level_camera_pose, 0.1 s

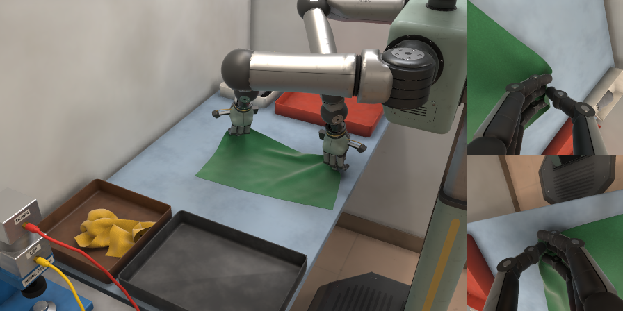R 338 895 1264, 23 95 23, -55 32 -77, 0, tips 0 -8 143, 23 -3 144, 0 10 148, -23 -1 144. L 12 863 1425, -11 87 47, -15 -48 86, 0, tips 0 10 143, 23 2 145, 0 -7 148, -23 0 145. Base. Camera 933, 0 56 83, 100 0 0
R584724566523595523445532423000t500500500i500500500m500500500r500500500 L503716606489587547485452586000t500500500i500500500m500500500r500500500 B500500500

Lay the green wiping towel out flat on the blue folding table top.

R585724566527592527446538425000t500508496m500490496r500499499 L503714606488583555486444581000t500497499m500507497
